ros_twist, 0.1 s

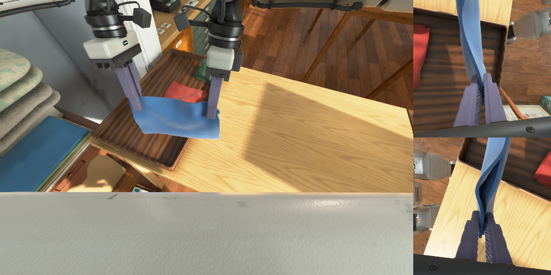R 413 -12 171, -28 12 -95, 95 -11 -30, 10. L 438 193 173, -30 -4 -95, -95 11 29, 7. Base. Head 0 60. Camera 137 0 509, 50 0 -87, 0 -100 0

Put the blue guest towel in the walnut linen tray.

right_twist: {linear: {x: -0.028, y: 0.091, z: -0.001}, angular: {x: 0.04, y: -0.01, z: -0.18}}
right_gripper: {position: 0.006}
left_twist: {linear: {x: 0.005, y: 0.097, z: -0.004}, angular: {x: -0.01, y: 0.03, z: -0.18}}
left_gripper: {position: 0.004}
cmd_vel: {linear: {x: 0.000, y: 0.000}, angular: {z: 0.00}}
head: {pan: 0.00, tilt: 0.00}
